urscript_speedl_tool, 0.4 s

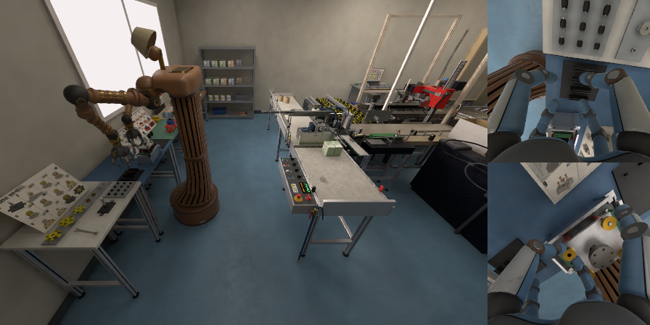R -1063 908 1589, -3 99 11, 98 1 18, 22, tips 0 -20 178, 116 0 177, 0 21 178, -118 0 176. L -1002 905 1252, 0 100 0, -60 0 -80, 66, tips 0 42 179, 43 0 179, 0 -43 179, -43 0 179. Base. Camera 1101, 0 58 82, 100 0 0

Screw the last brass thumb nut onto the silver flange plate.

speedl(in_tool([-0.002, 0.000, 0.022, 0.00, 0.00, 0.00]), a=5) # right
rq_move(246) # right
set_thumb([0.000, 0.000, 0.000]) # right
set_index([0.000, 0.000, 0.000]) # right
set_middle([0.000, 0.000, 0.000]) # right
set_ring([0.000, 0.000, 0.000]) # right
speedl(in_tool([0.000, 0.000, 0.000, 0.00, 0.00, 0.00]), a=5) # left
rq_move(170) # left
set_thumb([0.000, 0.000, 0.000]) # left
set_index([0.000, 0.000, 0.000]) # left
set_middle([0.000, 0.000, 0.000]) # left
set_ring([0.000, 0.000, 0.000]) # left
set_base([0.000, 0.000, 0.000])
